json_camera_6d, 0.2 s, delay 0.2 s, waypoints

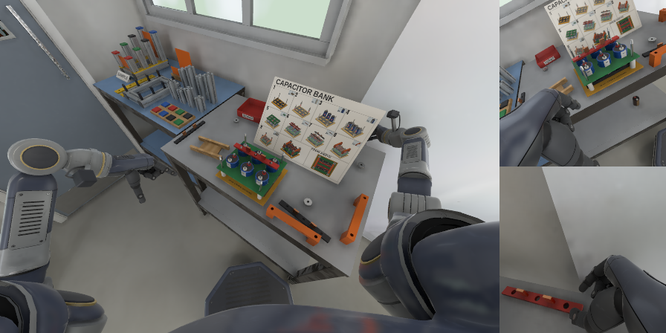R 494 -149 784, -60 12 79, 58 -62 53, 15, tips 15 25 124, 15 68 125, 6 43 74, -10 40 66, -22 39 59. L -272 56 499, 21 69 69, -60 64 -47, 68, tips 15 10 124, 15 -103 125, 7 -43 74, -10 -41 65, -21 -39 59. Base. Head -9 53. Camera 593, 0 -60 -80
{"right": {"position": [0.494, -0.149, 0.784], "rotation": [-0.555, -0.775, -0.302, 0.579, -0.621, 0.528], "gripper": 0.015, "thumb": [0.015, 0.025, 0.124], "index": [0.015, 0.068, 0.125], "middle": [0.006, 0.043, 0.074], "ring": [-0.010, 0.040, 0.066], "little": [-0.022, 0.039, 0.059]}, "left": {"position": [-0.272, 0.056, 0.499], "rotation": [0.770, 0.319, -0.552, -0.604, 0.645, -0.469], "gripper": 0.068, "thumb": [0.015, 0.010, 0.124], "index": [0.015, -0.103, 0.125], "middle": [0.007, -0.043, 0.074], "ring": [-0.010, -0.041, 0.065], "little": [-0.021, -0.039, 0.059]}, "base": [0.000, 0.000, 0.000], "head": [-0.151, 0.925]}

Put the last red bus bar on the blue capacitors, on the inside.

{"right": {"position": [0.464, -0.154, 0.807], "rotation": [-0.555, -0.775, -0.302, 0.579, -0.621, 0.528], "gripper": 0.015, "thumb": [0.014, 0.025, 0.124], "index": [0.015, 0.068, 0.125], "middle": [0.006, 0.043, 0.075], "ring": [-0.010, 0.041, 0.066], "little": [-0.021, 0.039, 0.060]}, "left": {"position": [-0.272, 0.057, 0.499], "rotation": [0.770, 0.319, -0.552, -0.604, 0.645, -0.469], "gripper": 0.069, "thumb": [0.015, 0.011, 0.124], "index": [0.015, -0.104, 0.125], "middle": [0.007, -0.043, 0.074], "ring": [-0.010, -0.041, 0.065], "little": [-0.021, -0.040, 0.059]}, "base": [0.000, 0.000, 0.001], "head": [-0.149, 0.925]}
